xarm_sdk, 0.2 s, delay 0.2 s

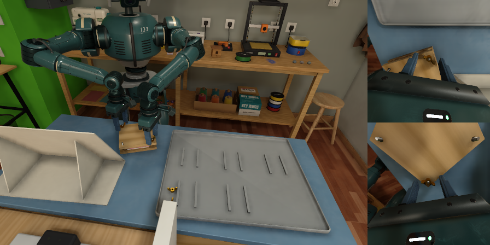R 432 -92 54, 2 0 -100, 84 -54 1, 52. L 552 28 56, 0 1 -100, 85 -52 0, 52. Base. Camera 1225 -16 620, -78 21 -59, 24 97 3
right.set_servo_cartesian([432.4, -92.1, 53.7, 179.1, -0.3, 57.6])
right.set_gripper_position(403)
left.set_servo_cartesian([551.8, 28.3, 56.4, -179.9, -0.4, 58.4])
left.set_gripper_position(403)
base.move(0.0, 0.0, 0.0)

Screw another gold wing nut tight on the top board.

right.set_servo_cartesian([432.7, -91.8, 53.2, 179.4, 0.1, 89.0])
left.set_servo_cartesian([551.4, 27.9, 54.7, -179.9, -0.3, 89.7])
base.move(0.1, 0.1, 0.0)
